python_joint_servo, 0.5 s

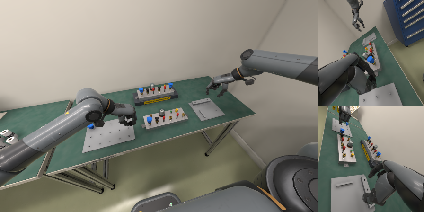R joints 84 102 -93 92 140 -54 -58, 541 -456 140, 2 3 -100, 67 74 4, 29, tips 17 15 123, 26 77 125, 6 44 75, -13 40 67. L joints 39 56 -40 128 76 -66 -5, 475 44 95, 0 -3 -100, -30 95 -3, 1, tips 16 -32 123, 24 -56 125, 6 -44 65, -13 -41 58. Torso joints 608. Base. Head -14 45. Camera 129 -19 536, 69 -17 -71, -24 -97 0
right.servo_j([1.464, 1.787, -1.620, 1.602, 2.438, -0.945, -1.009])
right.gripper.move(0.029)
right.move_thumb(0.017, 0.015, 0.123)
right.move_index(0.026, 0.077, 0.125)
right.move_middle(0.006, 0.044, 0.075)
right.move_ring(-0.013, 0.040, 0.067)
left.servo_j([0.689, 0.978, -0.705, 2.228, 1.327, -1.147, -0.087])
left.gripper.move(0.001)
left.move_thumb(0.016, -0.032, 0.123)
left.move_index(0.024, -0.056, 0.125)
left.move_middle(0.006, -0.044, 0.065)
left.move_ring(-0.013, -0.041, 0.058)
torso.move(0.608)
base.move(0.000, 0.000, 0.000)
head.move(-0.239, 0.784)

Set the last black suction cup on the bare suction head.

right.servo_j([1.464, 1.786, -1.620, 1.601, 2.440, -0.946, -1.010])
right.move_index(0.027, 0.077, 0.125)
right.move_middle(0.006, 0.044, 0.074)
left.servo_j([0.914, 0.641, -0.917, 2.119, 0.902, -1.266, 0.483])
left.gripper.move(0.000)
left.move_thumb(0.018, -0.042, 0.121)
left.move_index(0.023, -0.047, 0.121)
left.move_middle(0.006, -0.044, 0.064)
left.move_ring(-0.013, -0.042, 0.057)
